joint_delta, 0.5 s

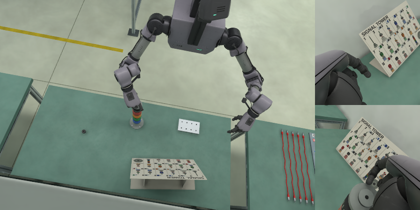R joints 24 25 131 55 -112 7, 458 -249 323, -10 11 -99, 84 54 -2, 31, tips 16 15 111, 24 77 112, 5 45 62, -12 43 56, -28 40 50. L joints 17 45 126 61 -91 24, 480 325 316, -8 -24 -97, -97 23 3, 48, tips 15 -3 124, 24 -90 126, 5 -43 74, -11 -40 66, -27 -38 59. Torso joints 481. Base. Camera 955 -165 1452, -42 3 -91, -15 98 10

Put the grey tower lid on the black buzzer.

R482494497484514484485t501509499i499491497m500500500r500500500l500500500 L500500500500500500501t500500500i500500500m500500500r500500499l500500500
